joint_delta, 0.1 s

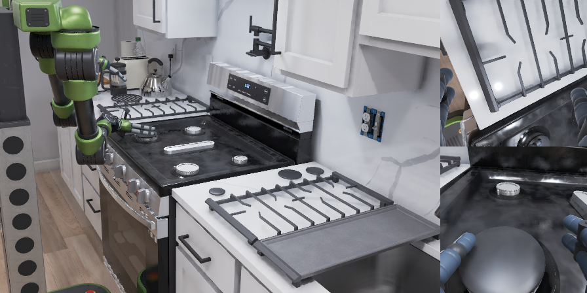R joints -66 17 78 -48 -35 144, 495 294 28, 97 -3 -26, 1 -99 16, 97, tips 0 -52 145, 12 62 146, -12 62 147. L joints 64 21 121 59 -101 124, 421 600 181, 43 15 -89, 86 -37 35, 126, tips 0 75 145, 12 -74 147, -12 -74 147. Torso joints 620. Base. Camera -272 -1754 725, 46 82 -34, 88 -48 3

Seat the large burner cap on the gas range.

R509490554554476435487t500502500i500487500m500488500 L500500500500500500500 B500500500
